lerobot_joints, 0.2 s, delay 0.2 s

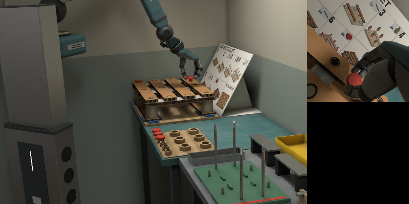R joints 48 52 105 -13 0, 458 -417 152, -1 0 -100, 67 -74 -1, 27, tips 15 26 124, 21 66 125, 4 68 125. Torso joints 868. Base. Camera -1341 -1272 563, 83 49 -25, 49 -87 -6
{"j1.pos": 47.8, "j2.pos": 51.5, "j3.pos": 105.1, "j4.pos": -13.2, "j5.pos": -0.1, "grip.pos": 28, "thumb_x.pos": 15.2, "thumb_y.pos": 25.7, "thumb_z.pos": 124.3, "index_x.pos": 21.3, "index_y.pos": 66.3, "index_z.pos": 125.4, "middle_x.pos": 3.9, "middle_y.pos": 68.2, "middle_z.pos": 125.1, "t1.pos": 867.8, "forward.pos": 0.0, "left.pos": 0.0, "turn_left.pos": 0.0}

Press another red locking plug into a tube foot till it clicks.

{"j1.pos": 43.1, "j2.pos": 56.1, "j3.pos": 96.3, "j4.pos": -9.3, "j5.pos": 0.0, "grip.pos": 12, "thumb_x.pos": 16.2, "thumb_y.pos": 38.6, "thumb_z.pos": 121.3, "index_x.pos": 21.1, "index_y.pos": 57.4, "index_z.pos": 122.5, "middle_x.pos": 4.2, "middle_y.pos": 63.1, "middle_z.pos": 123.4, "t1.pos": 867.9, "forward.pos": 0.0, "left.pos": 0.0, "turn_left.pos": 0.0}
